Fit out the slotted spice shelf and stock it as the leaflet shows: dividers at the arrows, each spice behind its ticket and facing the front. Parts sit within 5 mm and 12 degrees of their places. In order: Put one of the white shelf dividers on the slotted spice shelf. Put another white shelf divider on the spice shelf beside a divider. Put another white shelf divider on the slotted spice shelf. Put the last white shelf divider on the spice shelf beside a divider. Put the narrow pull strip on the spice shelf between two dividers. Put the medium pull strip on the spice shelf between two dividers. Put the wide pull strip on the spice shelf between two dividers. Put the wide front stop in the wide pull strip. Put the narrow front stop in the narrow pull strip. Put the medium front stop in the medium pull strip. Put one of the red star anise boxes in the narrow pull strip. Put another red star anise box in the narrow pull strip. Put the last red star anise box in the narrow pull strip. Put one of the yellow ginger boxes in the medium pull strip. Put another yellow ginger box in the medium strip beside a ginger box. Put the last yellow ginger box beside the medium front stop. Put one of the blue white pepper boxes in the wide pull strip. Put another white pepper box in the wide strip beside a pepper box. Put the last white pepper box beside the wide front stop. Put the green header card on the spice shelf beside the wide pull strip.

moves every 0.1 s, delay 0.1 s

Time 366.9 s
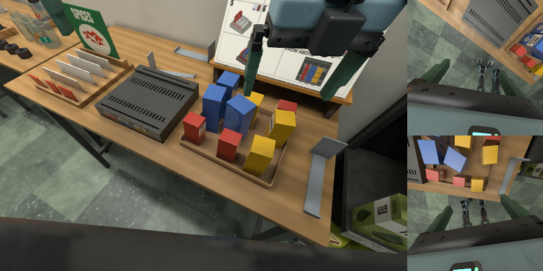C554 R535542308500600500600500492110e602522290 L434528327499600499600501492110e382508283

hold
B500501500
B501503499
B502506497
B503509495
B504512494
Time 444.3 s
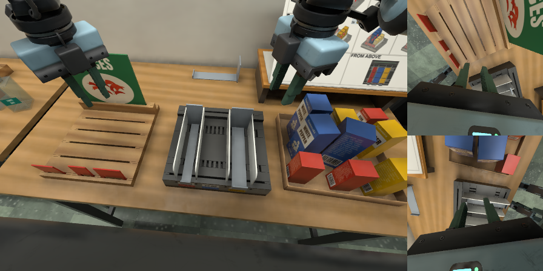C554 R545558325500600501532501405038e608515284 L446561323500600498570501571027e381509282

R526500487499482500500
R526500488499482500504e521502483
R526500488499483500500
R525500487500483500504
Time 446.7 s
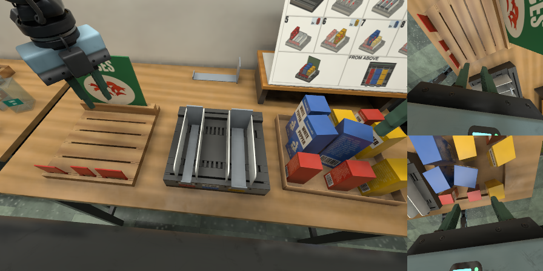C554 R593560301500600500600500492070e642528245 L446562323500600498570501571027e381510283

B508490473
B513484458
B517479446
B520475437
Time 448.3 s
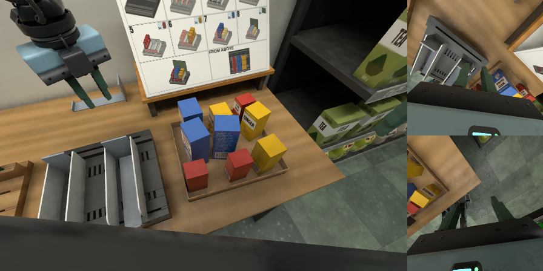C554 R593560301500600500600500492070e642528245 L446562323500600498570501571027e381510283

hold
hold
L498502504500501500500
L496504510500503500500
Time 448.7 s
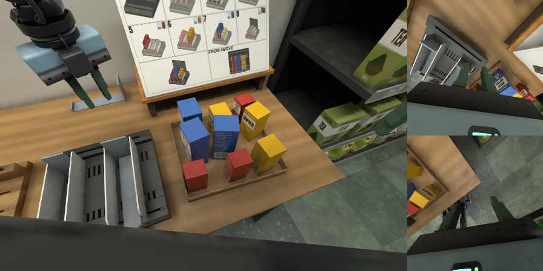C554 R593560301500600500600500492070e642528245 L446562323500600498571501571027e381510283

L492506517500505500500
L489508522500506500500
L487511528500508500500
L485514534500510500500
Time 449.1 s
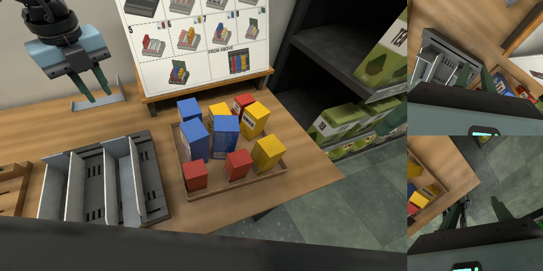C554 R593560301500600500600500492070e642528245 L442565332500600497576501565027e382512284

L483514538500512500500e508507510
L482514540501512500500
L482514541501512500500
L482515540501512500500
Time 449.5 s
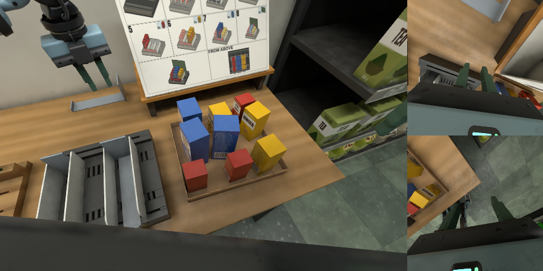C554 R593560301500600500600500492070e642528245 L434571348500600497586501551027e385516289

L484516539501511500500
L487515537501509500500
L491514535501507500500
L496514533501504501500
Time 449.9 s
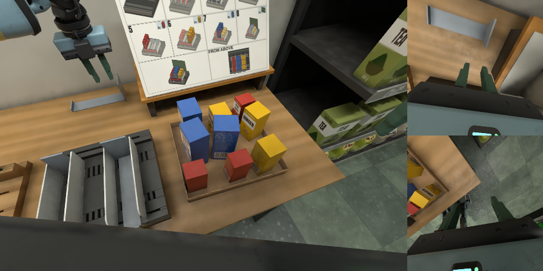C554 R593560301500600500600500492070e642527245 L428578365500600497593501537027e393521296

L500515530
L502516526
L502519517
L502521509
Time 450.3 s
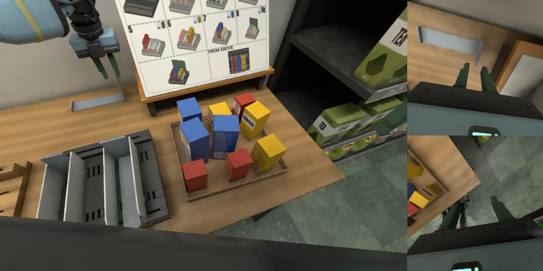C554 R593560301500600500600500492070e642527245 L427585377499600498594501534027e405526304

L501521504e505507503
L501519501
L500515500
L500511500
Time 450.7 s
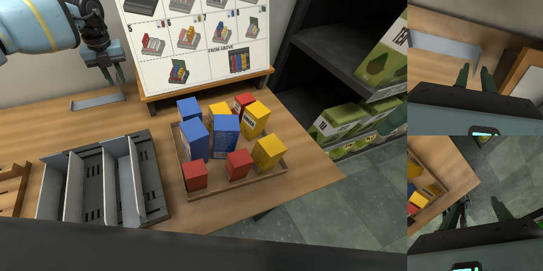C554 R593559301500600500600500492070e642527245 L428594379499600498594502534027e408530305

L500506500
hold
L500501500
L500501500500501500473
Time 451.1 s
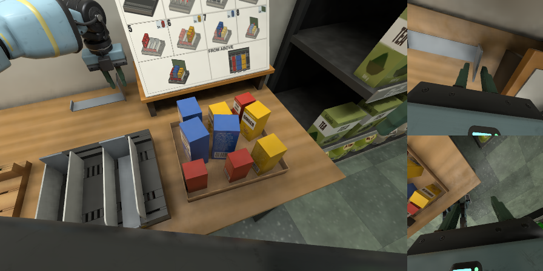C554 R593559301500600500600500492070e642527245 L428596379499600498594501535027e408531306

hold
hold
hold
hold
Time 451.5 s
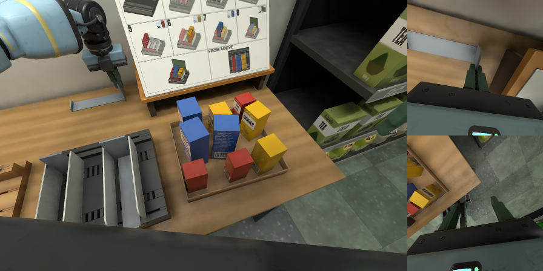C554 R593559301500600500600500492070e642527245 L428596379499600498594501534003e408531306

hold
L499494499
L498488499
L497480498
L496473496500499500500
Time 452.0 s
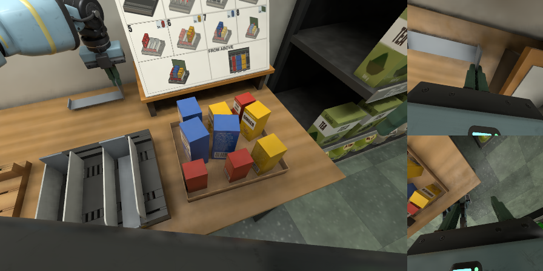C554 R593559301500600500600500492070e642527245 L427593378499600498594501534003e407530305

L496465491500497500500
L497462485499495500500
L496460479499492500500
L497460474500490500500
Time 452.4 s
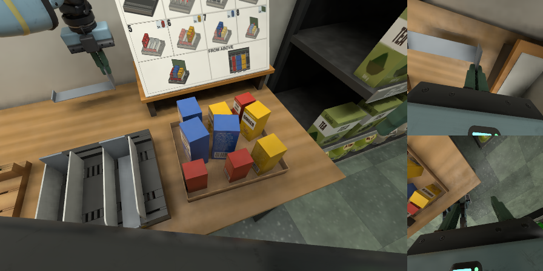C554 R593559301500600500600500492070e642527245 L426577373499600498592501539003e402523302

L497461472500488500500
L498463471499487500500e480479481
L500471470499485499500
L503479470500483499500
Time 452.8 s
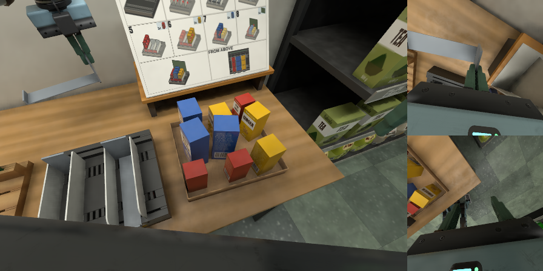C554 R593561301500600500600500492070e642529245 L425562361500600499583501556003e392516294

L504492471499483500500
L505495474499483500500
L506499475499483500500
L506499475500483500500
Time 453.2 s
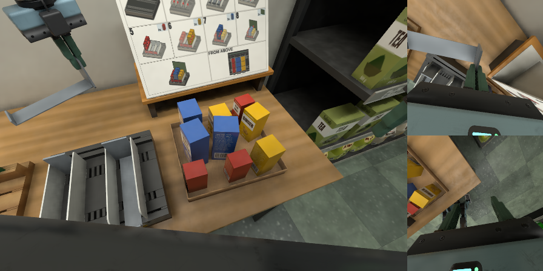C554 R593561301500600500600500492070e642528245 L427559349501600498565501576003e384513287

L506500475500483500500e490496487
L506500476499482500500
L506499476499482500500
L507499476500483500500
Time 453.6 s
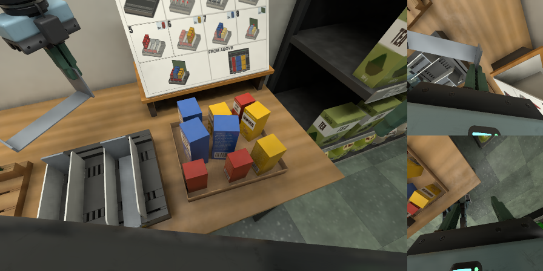C554 R593560301500600500600500492070e642528245 L430557338501600498543501590003e379511282

L506501475500483500500
L506500475499483500500
L507499476499483500500
L507500476500483500500
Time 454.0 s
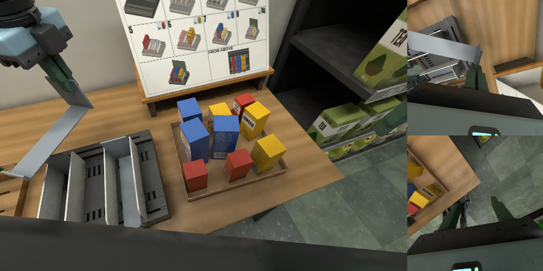C554 R593560301500600500600500492070e642528245 L433557327501600498518501598003e376511277

L506500475500483500500
L506500475499482500500
L506500475499482500500
L506500475500483500500e494504493
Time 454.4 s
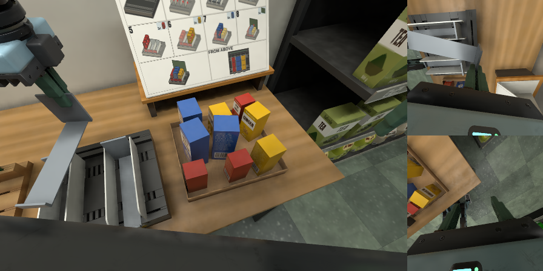C554 R593560301500600500600500492070e642528245 L436558316502600499490501600003e373511273

L506500477500484500500
L505503480499486500500e495509498
L503510486499491500500
L501518493500495500500
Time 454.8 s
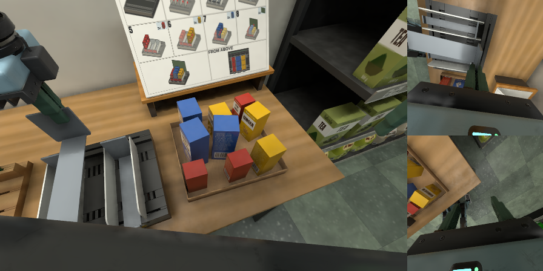C554 R593560301500600500600500492070e642528245 L438559307502600499469501595003e370513271

L500520498
L500517499
L500514500
L500511500
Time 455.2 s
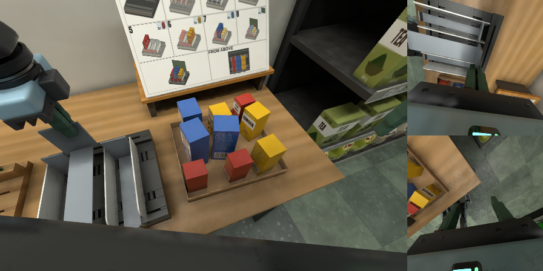C554 R593560301500600500600500492070e642528245 L438567305502600500466501594003e369517271

L500506500
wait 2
L500500500
L501501499499500500500
L501503499
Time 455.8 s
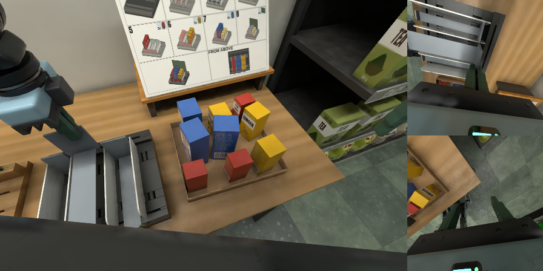C554 R593560301500600500600500492070e642528245 L438569305502600500466501594003e369518271

L501504499
L501505500
L500506500
L500506500
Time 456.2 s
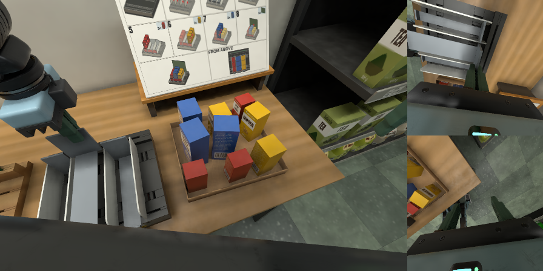C554 R593560301500600500600500492070e642528245 L439571305502600499466502594003e369519271

L500505500
L501505500
L501505500
L500505500
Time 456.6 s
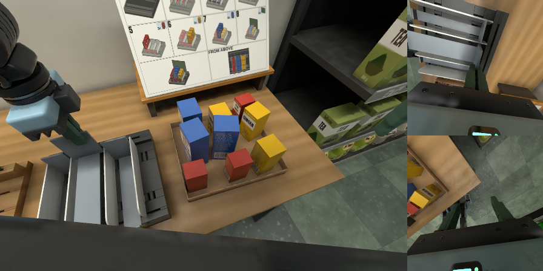C554 R593560301500600500600500492070e642528245 L439573305502600499466502594003e369520272

L500505500
L500506500
L500506500
L500505500
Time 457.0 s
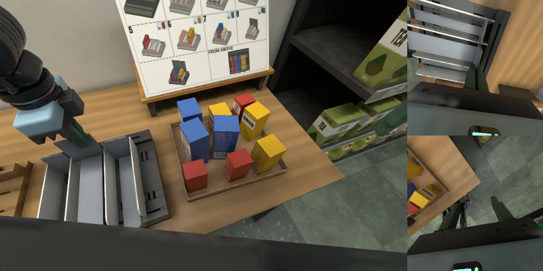C554 R593560301500600500600500492070e642528245 L439576305502600499466502594003e369521272

L500505500
L500505500
L500505500
L500506500e500498499
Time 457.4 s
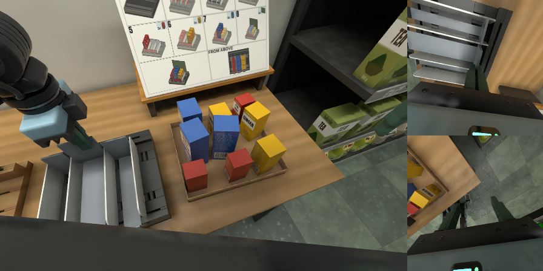C554 R593560301500600500600500492070e642528245 L439578305502600499466502594003e369522272

L499506500
L500504500
L500504500
L500506500
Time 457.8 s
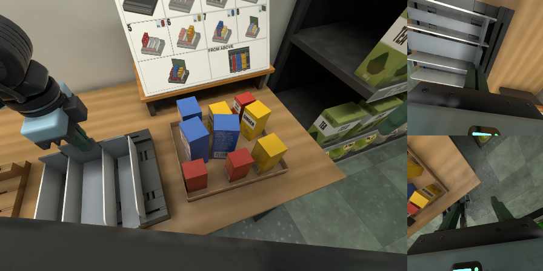C554 R593558301500600500600500492070e642527245 L439579305502600499466502594003e369520272

L500506500
L500506500
L500506500
L500505500
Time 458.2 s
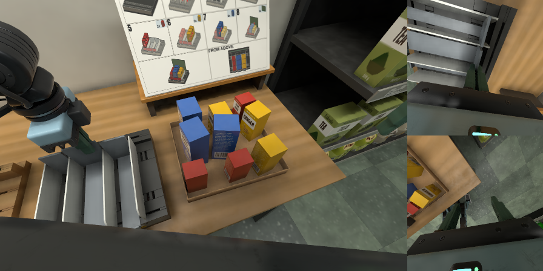C554 R593559301500600500600500492070e642527245 L439582305502600499466502594003e369521272

L500504500
hold
hold
L500500500
hold
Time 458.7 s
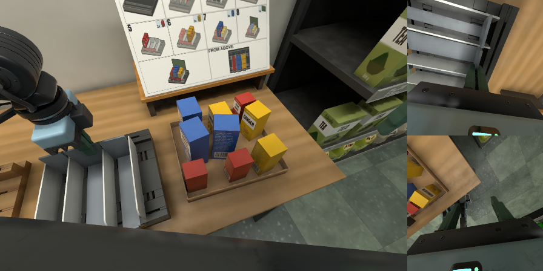C554 R593559301500600500600500492070e642527245 L439583305502600499466502594003e369522272

hold
hold
L500500500500500500521
hold
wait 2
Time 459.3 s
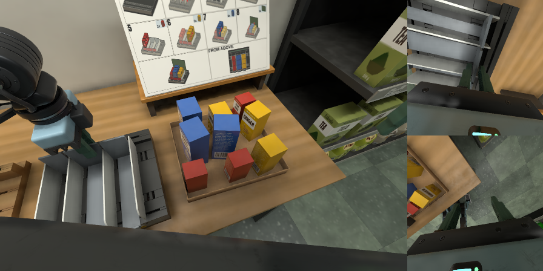C554 R593559301500600500600500492070e642527245 L439583305502600499466502594023e369522272

L500498500
L500495500
L500490500
L500483499
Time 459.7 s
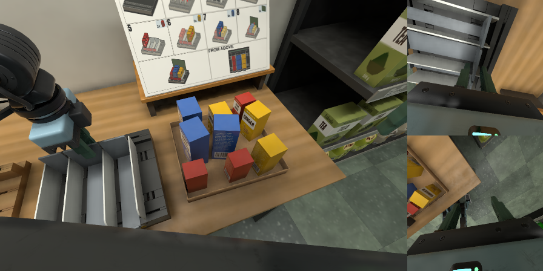C554 R593559301500600500600500492070e642527245 L439582305502600499466502594024e369522272

L500478499
L500477500
L500480500
L500486500
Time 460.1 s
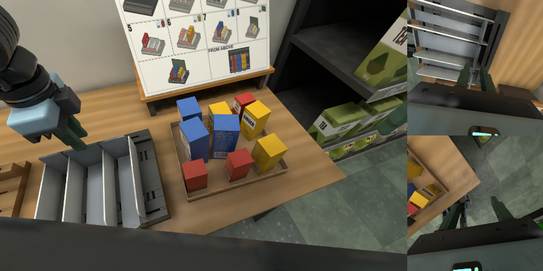C554 R593559301500600500600500492070e642527245 L439572305502600499466502594024e369519271

L500491500
hold
hold
hold
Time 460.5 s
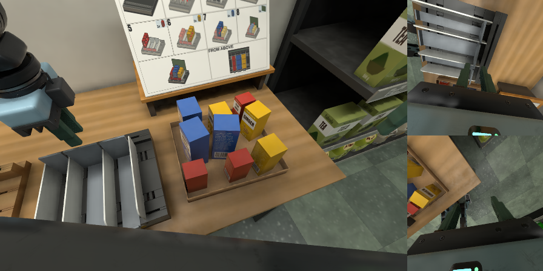C554 R593559301500600500600500492070e642527245 L439569305502600499466502594024e369518271

B499501502
B496504512
B491509527
B485515543
B480519555
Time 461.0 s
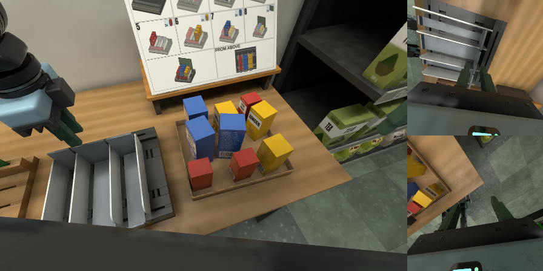C555 R593559301500600500600500492070e641527245 L439569304501600499466502594024e368518270

B477522563
B476523568
B475523569
B477522565
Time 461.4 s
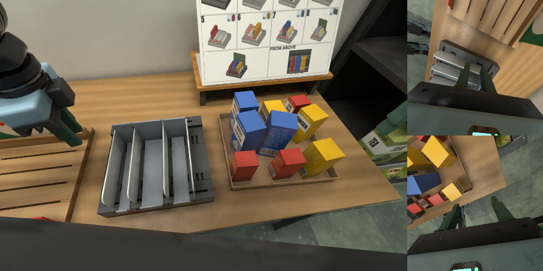C554 R593559301500600500600500492070e642527245 L439569305502600499466502594024e369518271

B480519557
B484515546
B489511532
B494506516
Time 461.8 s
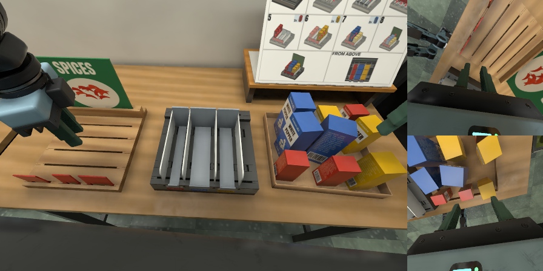C554 R593558301500600500600500492070e643527245 L439569305502600499466502594024e370518271

hold
hold
hold
hold
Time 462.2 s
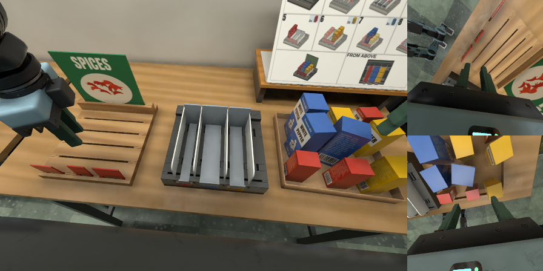C554 R593559301500600500600500492070e642527245 L439569305502600499466502594024e369518271

hold
L500503499500502500500
L502506498500504500500
L503509496500507500500
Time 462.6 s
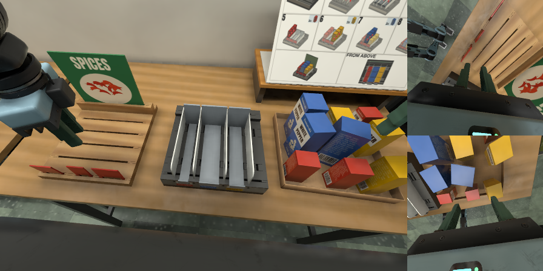C554 R593559301500600500600500492070e642527245 L439570304502600499467502594024e369518271

L503513494500510500500
L504517492500512500500
L505520491500514500500
L505522490500516499500
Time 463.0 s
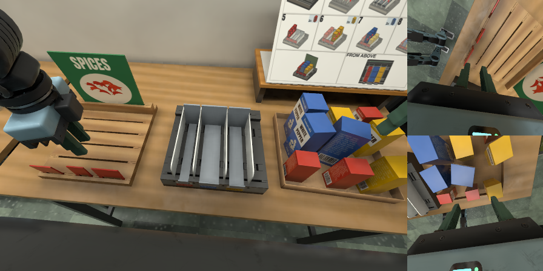C554 R593559301500600500600500492070e642527245 L440575302501600498481502598024e369520272

L505523490500516499500
L505526492500513500500
L504528494500510500500e502507505
L502526497
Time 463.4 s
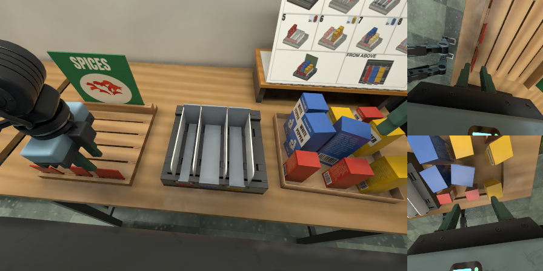C554 R593559301500600500600500492070e642527245 L442586298501600498503502600024e369524273

L500523499501502500500
L500518500
L500512500500500500500
L500506500
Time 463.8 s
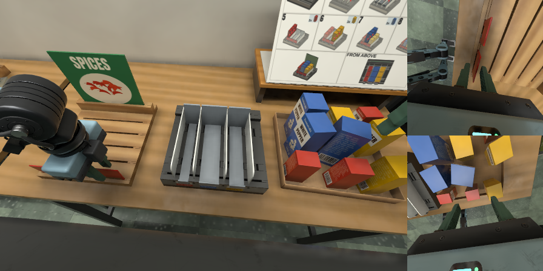C554 R593558301500600500600500492070e642527245 L443596297501600499509501600024e370527275

hold
hold
L500500500500500500476
hold
hold
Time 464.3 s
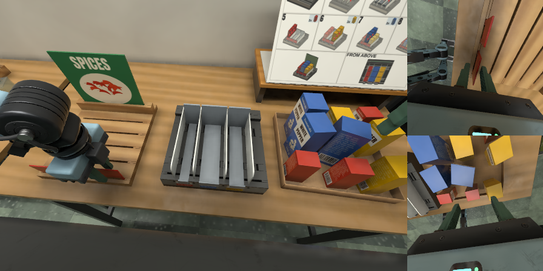C554 R593558301500600500600500492070e642527245 L443597297501600498509501600023e370528275

hold
hold
hold
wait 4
L501495501
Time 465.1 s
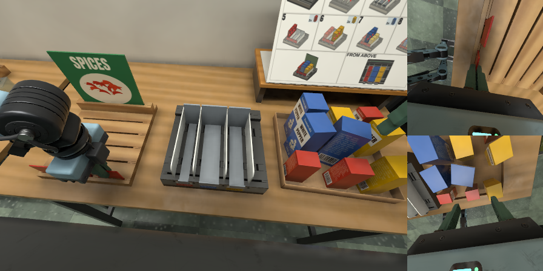C554 R593558301500600500600500492070e642527245 L443597297501600498509501600002e370528275

L501489500
L502483500
L503478500
L506472500e503485501
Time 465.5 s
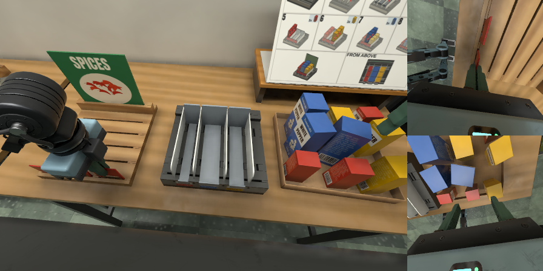C554 R593558301500600500600500492070e642527245 L443593297501600499509501600002e370526275

L509466500
L514462499
L521462499
L531470499e525474522
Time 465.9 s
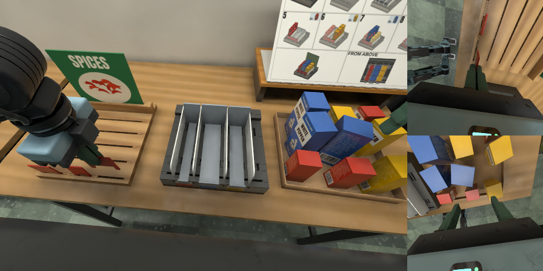C554 R593557300500600500600500492070e642527245 L447577296501600499509501600002e373518276

L540480500
L545490500
L546497498e542484528
L547499498
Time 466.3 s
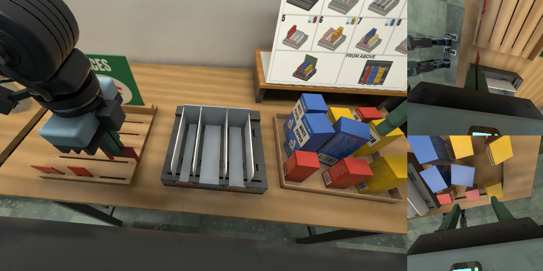C554 R593559301500600500600500492070e642527245 L464569296501600498509502600002e387510288

L547500499
L547500499
L547500499e547491516
L545500498
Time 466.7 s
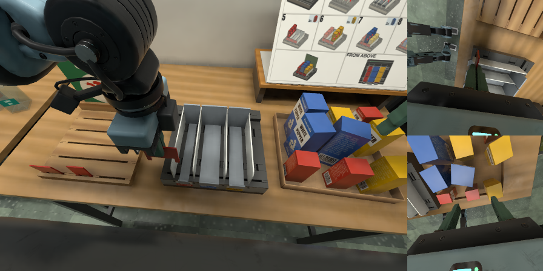C554 R593559301500600500600500492070e642527245 L484569295501600498509502600002e408505299

L541500498
L534503499
L525506500
L514509500
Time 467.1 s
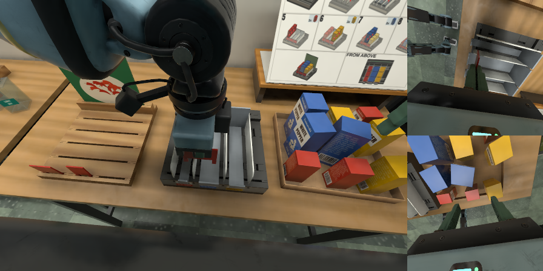C554 R593558301500600500600500492070e642527245 L502569295501600498509502600002e426503303

L505509500
L500506500
hold
hold
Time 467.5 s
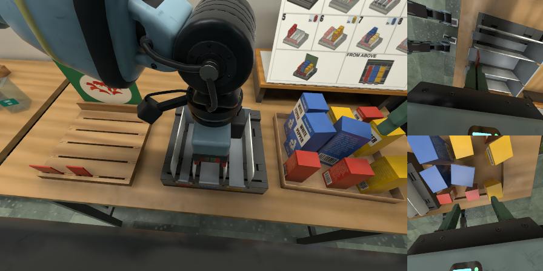C554 R593558301500600500600500492070e642527245 L506572295501600498509501600002e430504305

hold
L500500499
L500502499500500499500
L500504499
L499505499
